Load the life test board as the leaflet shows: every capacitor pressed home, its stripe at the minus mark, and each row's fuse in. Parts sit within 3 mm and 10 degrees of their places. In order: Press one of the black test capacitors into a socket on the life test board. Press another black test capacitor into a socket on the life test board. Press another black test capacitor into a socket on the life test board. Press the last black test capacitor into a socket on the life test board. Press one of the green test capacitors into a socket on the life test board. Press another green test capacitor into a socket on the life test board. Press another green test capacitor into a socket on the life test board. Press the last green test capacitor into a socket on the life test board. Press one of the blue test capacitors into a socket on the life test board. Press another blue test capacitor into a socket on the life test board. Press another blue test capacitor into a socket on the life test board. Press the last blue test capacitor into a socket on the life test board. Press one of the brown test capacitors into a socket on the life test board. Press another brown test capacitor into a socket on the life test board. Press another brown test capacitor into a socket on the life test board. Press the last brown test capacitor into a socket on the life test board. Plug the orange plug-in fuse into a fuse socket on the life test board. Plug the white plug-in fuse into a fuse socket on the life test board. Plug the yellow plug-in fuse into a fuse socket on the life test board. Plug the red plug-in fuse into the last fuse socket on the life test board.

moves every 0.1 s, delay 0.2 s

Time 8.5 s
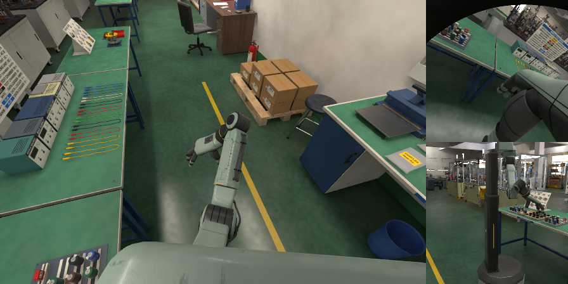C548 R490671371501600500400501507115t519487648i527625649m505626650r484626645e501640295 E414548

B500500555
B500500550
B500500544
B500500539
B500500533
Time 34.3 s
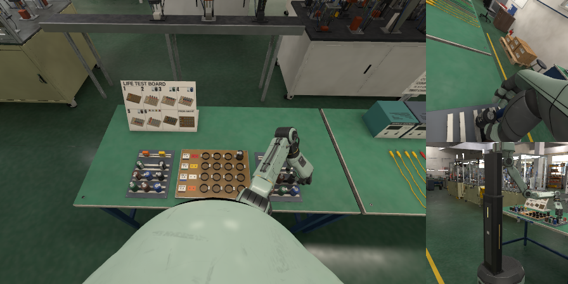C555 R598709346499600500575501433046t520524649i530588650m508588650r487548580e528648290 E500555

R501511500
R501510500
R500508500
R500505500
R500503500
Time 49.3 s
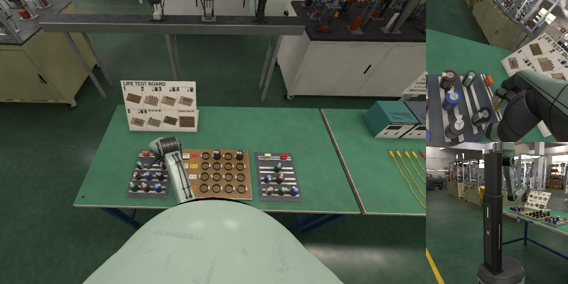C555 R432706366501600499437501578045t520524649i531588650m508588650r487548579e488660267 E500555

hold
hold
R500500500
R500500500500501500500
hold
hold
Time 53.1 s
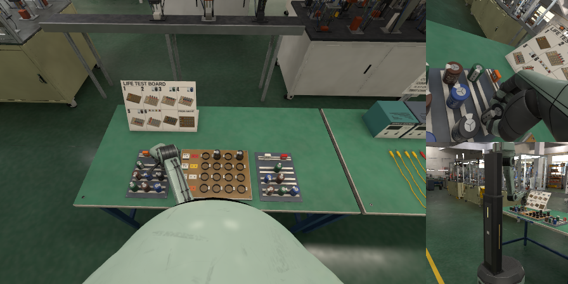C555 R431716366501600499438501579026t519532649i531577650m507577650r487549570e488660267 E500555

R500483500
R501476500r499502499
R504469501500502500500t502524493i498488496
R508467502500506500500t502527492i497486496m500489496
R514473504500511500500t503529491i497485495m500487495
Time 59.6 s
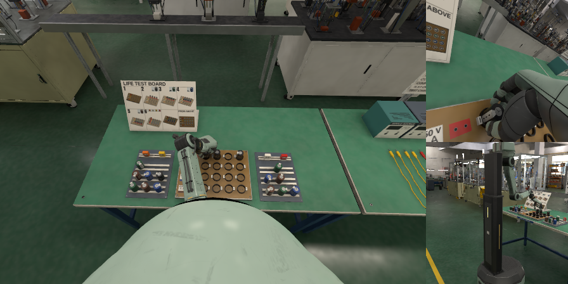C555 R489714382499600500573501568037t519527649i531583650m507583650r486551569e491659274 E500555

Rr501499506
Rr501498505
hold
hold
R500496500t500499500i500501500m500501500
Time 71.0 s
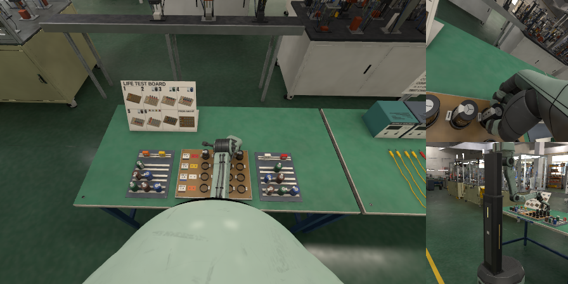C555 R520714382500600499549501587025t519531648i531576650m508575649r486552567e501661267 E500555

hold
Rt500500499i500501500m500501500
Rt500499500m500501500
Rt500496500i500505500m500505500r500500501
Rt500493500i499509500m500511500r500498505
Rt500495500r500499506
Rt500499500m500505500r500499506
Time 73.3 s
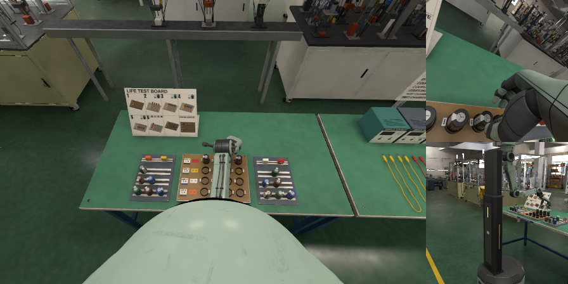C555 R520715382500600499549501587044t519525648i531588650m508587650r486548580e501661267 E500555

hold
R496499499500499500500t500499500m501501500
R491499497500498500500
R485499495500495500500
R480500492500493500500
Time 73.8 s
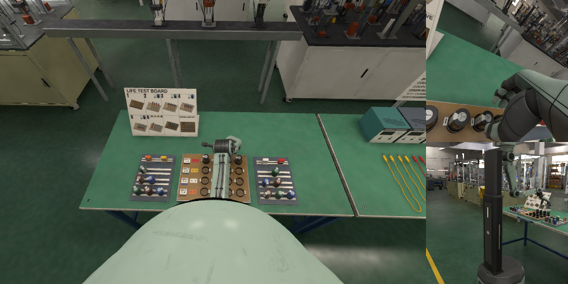C555 R518714381500600499548501588045t519524648i531588650m508588650r486548580e501661266 E500555

R473500490500491500500
R466500487500489500500
R461499485500488501500
R457499483500486501500
R455500483500486500500
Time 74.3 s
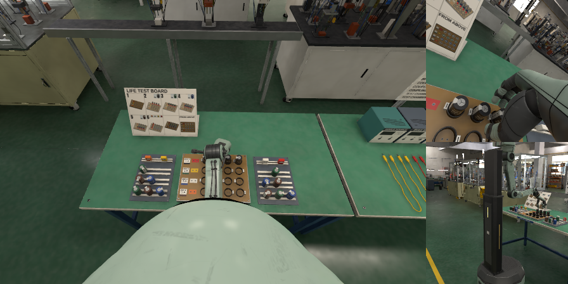C555 R499714374500600499528500596045t519524648i531588650m509588650r486548580e498663258 E500555

R455501484499486500500
R455500484499485501500
R455499484500485502500
R457500484500485501500
R457500483500485501500
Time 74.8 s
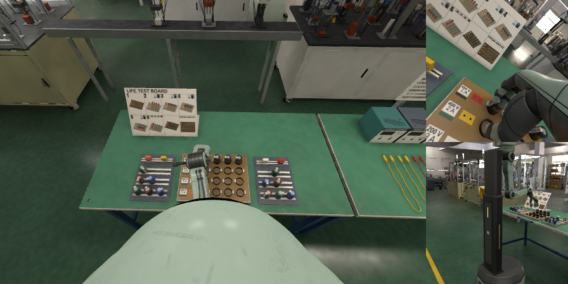C555 R476714365501600499503500600045t519524648i531588650m509588650r486548580e497664250 E500555

R456500483499485501500
R455501483499486501500
R455501483500486501500
R455501482500485501500
R456501483499485501500
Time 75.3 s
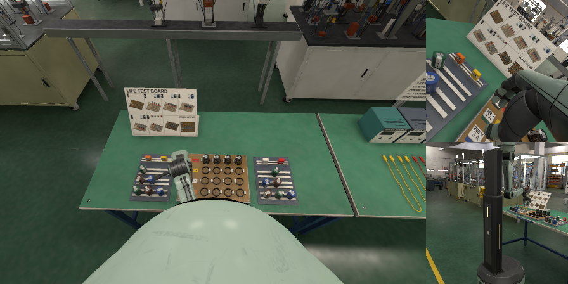C555 R452714355501600500476501597045t519524648i531588650m509588650r486548580e497664248 E500555

R456501484499485501500
R456500483500485501500
R455500482500486501500
R456500482499486501500
R458500484499486501500
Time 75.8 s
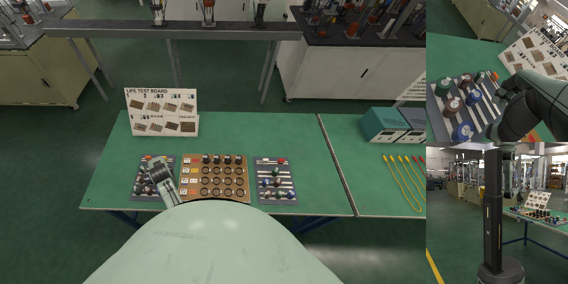C555 R424715344501600500447501585045t519524648i531588650m509588650r486548580e494663250 E500555

R462500487499487501500
R465500490500489501500
R470503490500491501500
R475505491499492501500
R482509493499494501500
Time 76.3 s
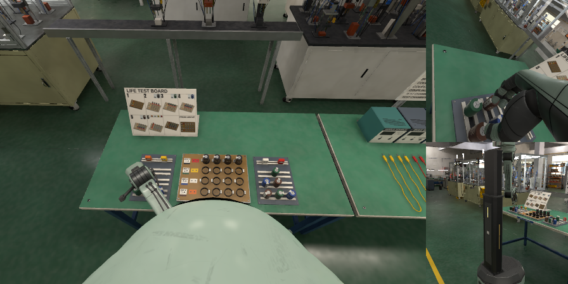C555 R406715338501600500431501572045t519524648i531588650m509588650r486548580e488662255 E500555

R487510496500496501500
R493509498500497501500
R496506499
R498503500
hold
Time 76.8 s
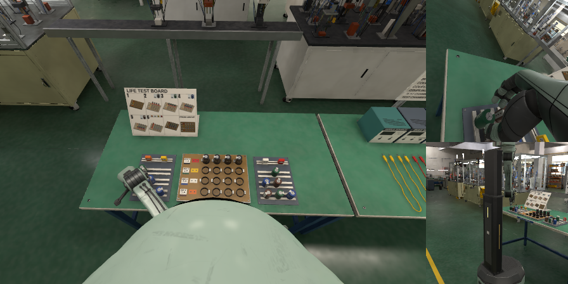C555 R400720335501600499426501567045t519524648i531588650m509588650r486548580e485662257 E500555

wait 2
R501503499
R501506499
R501509499
R501511499
R500512499
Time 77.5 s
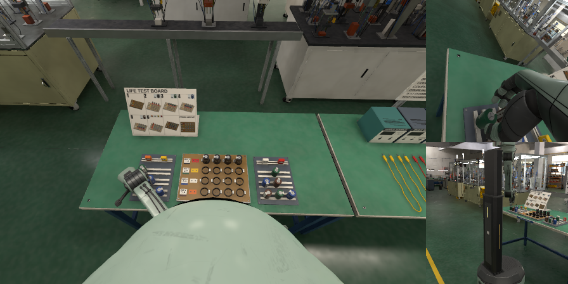C555 R400722335500600499426501567045t519524648i531588650m509588650r486548580e485662257 E500555

R500511499
R500509499
R500507499
R500505500
R500503500
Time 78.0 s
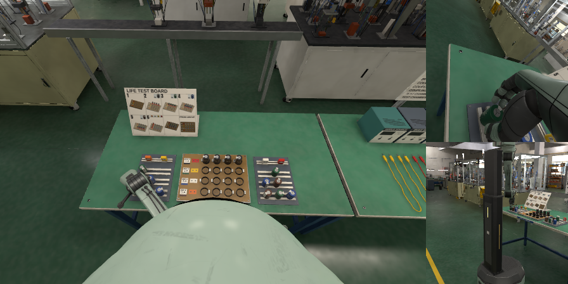C555 R400728335501600499426501567045t519524648i531588650m509588650r486548580e485662257 E500555

hold
hold
Rt500502500i500497499m500499500
Rt500505500i500494499m500495500
Ri500495500
Rt500504500i500496500m500495500
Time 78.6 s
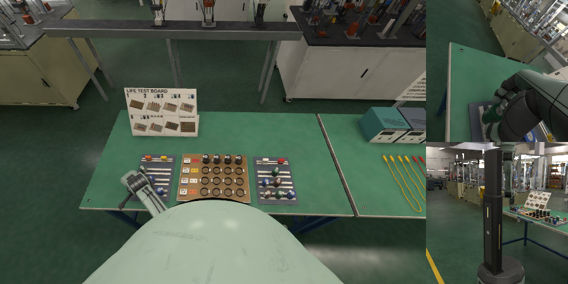C555 R400729335500600499426501567038t520527648i531583649m509585650r486548580e485662257 E500555

Rt500503500i500496500m500495500
Rt500503500i500496500m500495500
Rt500504500i500496500m500495500
Rt500499500i500496500m499500500
Rt500501500i500501500m500499500
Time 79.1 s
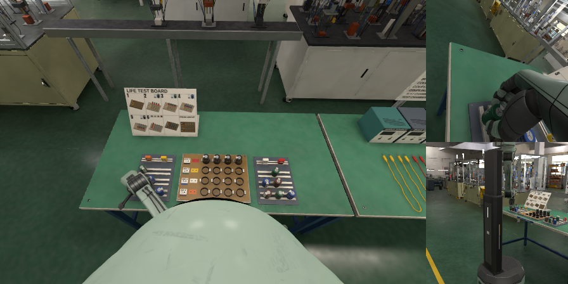C555 R400729335500600499426501567030t520530649i531579650m509580650r486548580e485662257 E500555

Rt501512498i499496499m499494498r500500498
Rt502524494i499491497m500489496r500500496
Rt502521494i499490497
Rt501521494i499488497m500488496r500500496
R500499500t501522494i498488497r500500497
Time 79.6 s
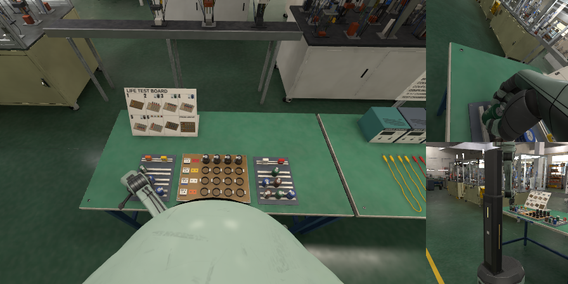C555 R400729335500600499426501567026t520533648i531577650m508579650r486548576e485662257 E500555

R500495500m499487496r500500497
R500490500t502523493m499487495r500501497
R500484501r500501497
R501477501t502524493r500501497
R504469502500502500500t502527491i498487496m499486494r500501497
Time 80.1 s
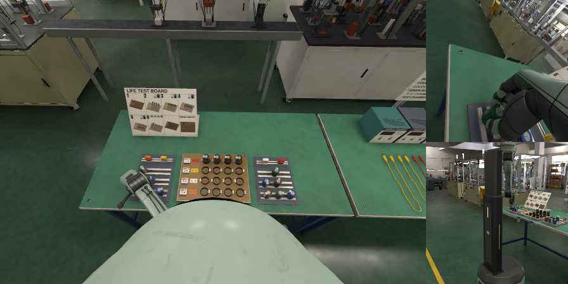C555 R400723335500600499426501567026t520533649i531577650m508578650r486549571e486662256 E500555

R509466503500506500500t502530490i498486495m499485494
R516472505500511499500r500501498
R521481507500515499500r500502499
R524490508500518500500
R525497509499518500500
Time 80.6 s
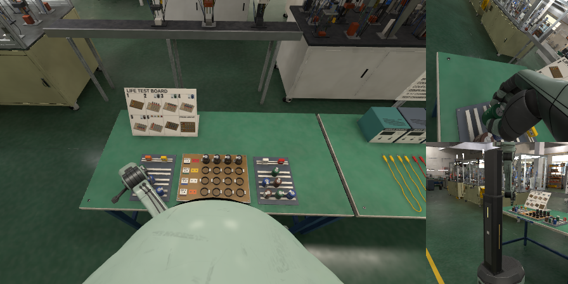C555 R407710337500600500437500578025t520533649i531576650m507578650r486551568e488663254 E500555

R525500509500518499500
R525501510500518499500
R525501509500518499500
R526500509500518499500
R526500509500518499500
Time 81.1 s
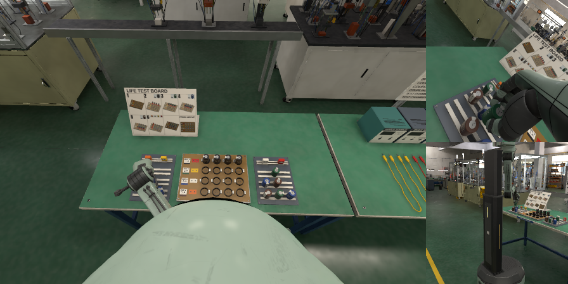C555 R421709342500600499468501595025t520533649i531576650m507578650r486552568e491663251 E500555

R525500509501518500500
R525500508501518500500
R526500508500518499500
R526500509500518499500
R526500509500518499500
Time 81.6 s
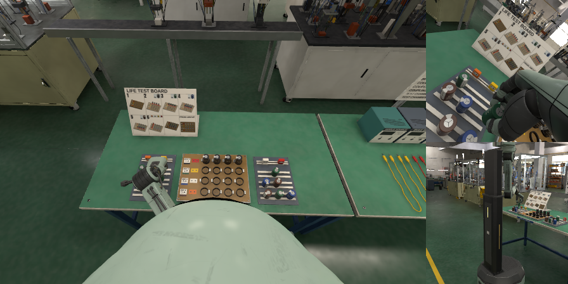C555 R435709347499600499502501600025t520533649i531576650m507578650r486552568e493663250 E500555

R525501509500517499500
R524501509500517499500
R524500509500518499500
R525500510500518499500
R525499510500518499500
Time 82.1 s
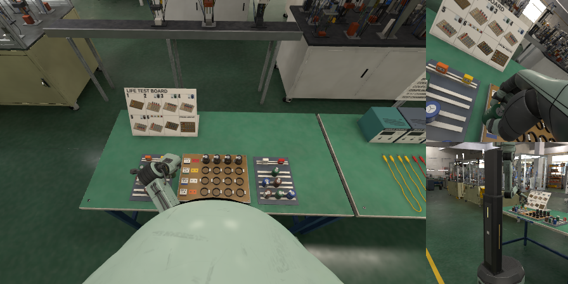C555 R449709352499600499536501593025t520533649i531576650m507578650r486552568e492663252 E500555

R524499509500518500500
R524499509500518500500
R524499509500517499500
R525499508500517499500
R524499508500518499500
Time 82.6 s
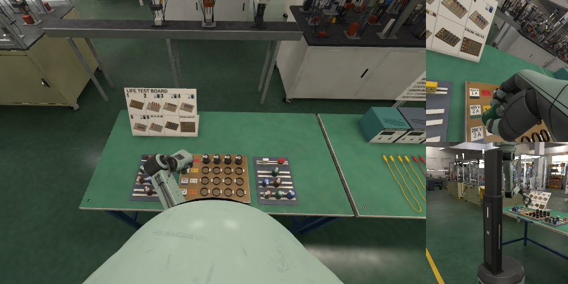C555 R465709358499600500568501573025t520533649i531576650m507578650r486552568e490662257 E500555

R525499508500518499500
R525500508500518500500
R524500509500518500500
R524501509499517499500
R523504508499516499500
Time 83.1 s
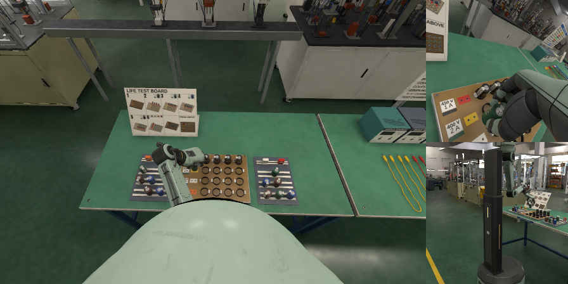C555 R477709362498600500587501549025t520533649i531576650m507578650r486552568e488661265 E500555

R522508507500515499500
R517515505500512499500
R511520504500508500500
R505521502
R501518500
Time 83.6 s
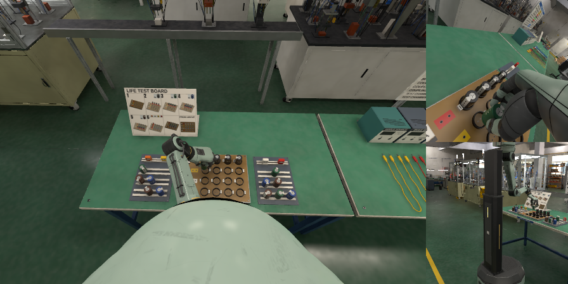C555 R487716366499600499597501525025t520533649i531576650m507578650r486552568e488659273 E500555

R499513499
R499508500
R500504500
hold
hold
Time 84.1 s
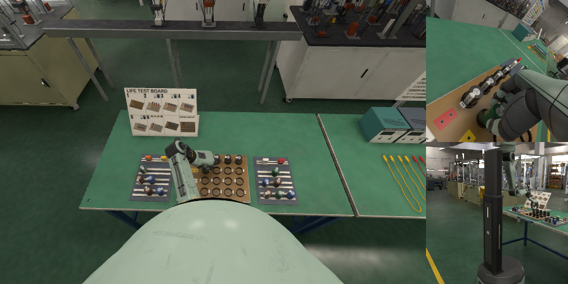C555 R488722366499600500597501525025t520533649i531576650m507578650r486552568e488659273 E500555

R500500500
R501501502500499500500
R502502503500498500500
R501503502
R500504501
R500505500
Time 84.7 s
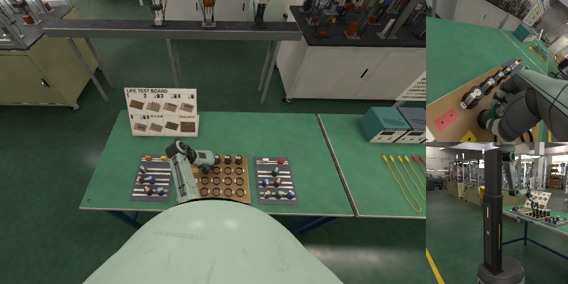C555 R488723367499600499596501527025t520533649i531576650m507578650r486552568e488659273 E500555

R501504500
R501504500
R500505500
R500506500
R500508500
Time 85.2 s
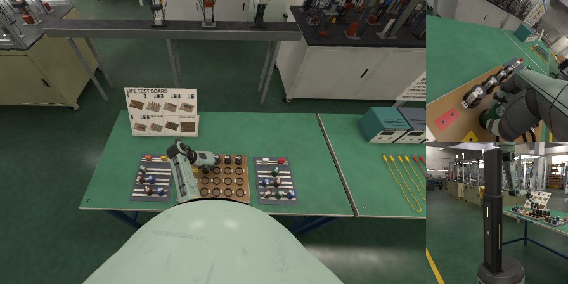C555 R488725367499600500596501527025t520533648i531576649m507578650r486552568e488658274 E500555

R500510499
R501510499
R501510499
R500500500
hold
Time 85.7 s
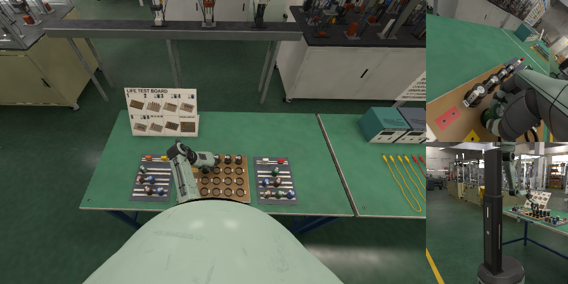C555 R488727368499600500596501527025t519533648i531576649m507577649r486552568e488658274 E500555

hold
hold
hold
hold
R501501500t501517496i499492498m500492497
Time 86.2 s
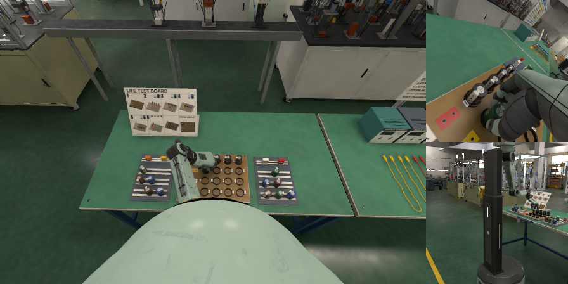C555 R488726367499600500596501527025t519533649i531576649m507578650r486552568e488658274 E500555

Rt500502500i500499500m500499500
Rt500499500i500501500m500501500
hold
Ri500501500m500501500
Rt500500499i500501500m500501500
Rt500497500i500505500m500505500
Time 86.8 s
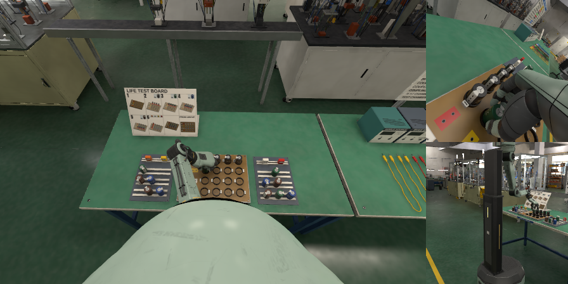C555 R488726367499600500596501527029t519530649i531577649m507579650r486552568e488658273 E500555

Rt500493500i499510500m500509500r500498505
Ri500508500m501507500r500497508
Rt500497500m501503500r500497508
Rr500499506
Rt500501500r500500504
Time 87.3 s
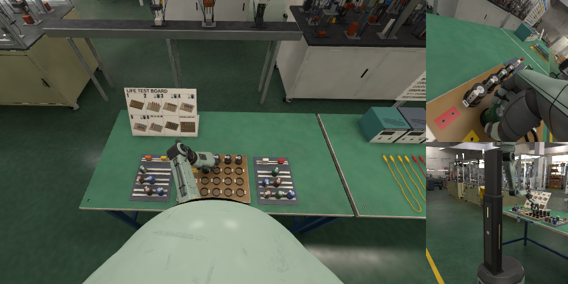C555 R488727367499600500596501527044t519524649i531587650m508588650r486549574e488658273 E500555

Rr500500503
hold
hold
R499496500t500499500i500501500m500501500
R499490500
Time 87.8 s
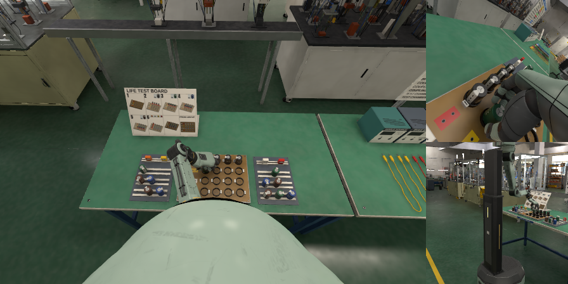C555 R488727367499600500596501527043t519525649i531587650m508587650r486549580e488658273 E500555

R500483500
R498479500500499500500
R491479500500494500500
R482482499500488500500
R475489500500485500500
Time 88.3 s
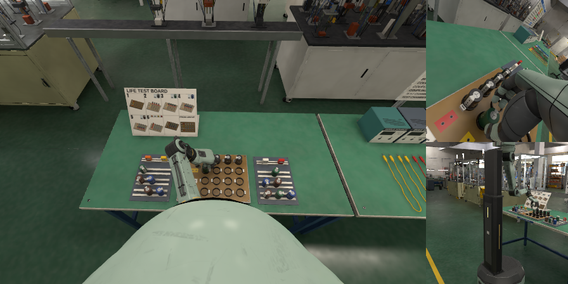C555 R486717367499600500595501531045t519524649i531588650m508588650r486549580e488659272 E500555

R472495501500483500500
R472498500500482500500
R473499500500482500500
R473500500500483500500
R472501501500483501500
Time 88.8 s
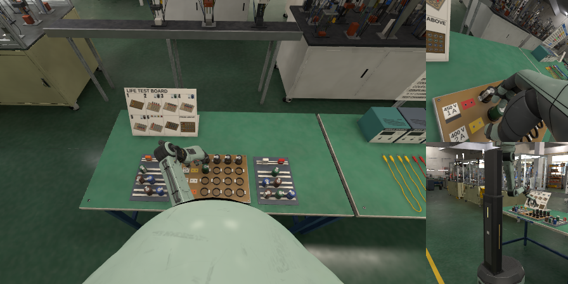C555 R472714367500600499580501559045t519524649i531588650m508588650r486549580e487660267 E500555

R472502501500482501500
R472501500500482500500
R472500500500483501500
R472499500500483501500
R472499500500482501500
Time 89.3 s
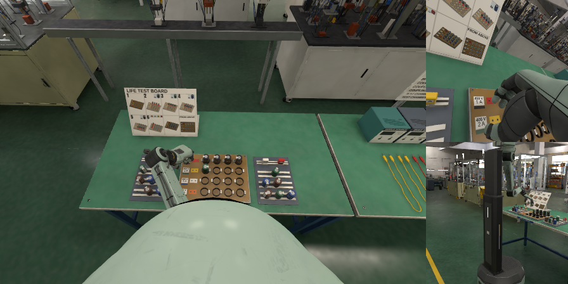C555 R454714367500600499553501585045t519524649i531588650m508588650r486549580e486660265 E500555

R471499499500482501500
R471499500501483501500
R471499501501483501500
R472499500500482500500
R473499500500482500500
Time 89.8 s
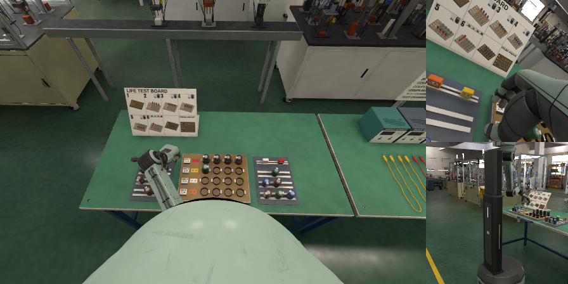C555 R439714367500600499525501597045t519524649i531588650m508588650r486549580e484660265 E500555

R473500500500483501500
R472501500500483501500
R471501500500482501500
R471500500500482501500
R471498500500483501500
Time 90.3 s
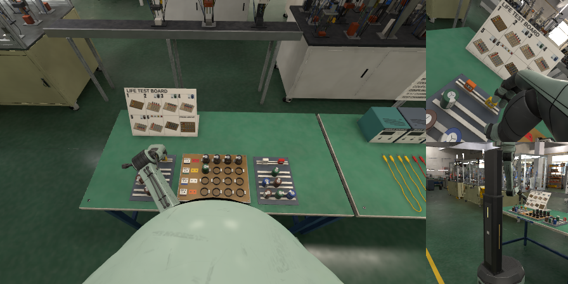C555 R423714367501600499490501600045t519524649i531588650m508588650r486549580e481659267 E500555

R472499499500483501500
R475500499500484501500
R478501500500486501500
R481505500500488501500
R483508501500489500500
